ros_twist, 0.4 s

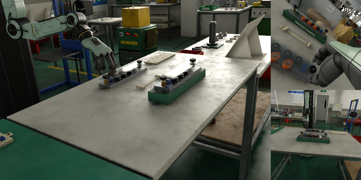R 543 131 69, 1 1 -100, 100 3 1, 44, tips 19 24 148, 31 87 150, 8 87 150, -13 49 80. Base. Camera 1419 -637 435, -63 69 -37, 75 65 -6

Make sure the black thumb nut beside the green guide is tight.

twist: {linear: {x: -0.001, y: -0.001, z: 0.025}, angular: {x: -0.01, y: 0.01, z: 0.00}}
gripper: {position: 0.044}
thumb: {thumb_x: 0.000, thumb_y: 0.000, thumb_z: 0.000}
index: {index_x: 0.000, index_y: 0.000, index_z: 0.000}
middle: {middle_x: 0.000, middle_y: 0.000, middle_z: 0.000}
ring: {ring_x: 0.000, ring_y: 0.000, ring_z: 0.000}
cmd_vel: {linear: {x: 0.000, y: 0.000}, angular: {z: 0.000}}
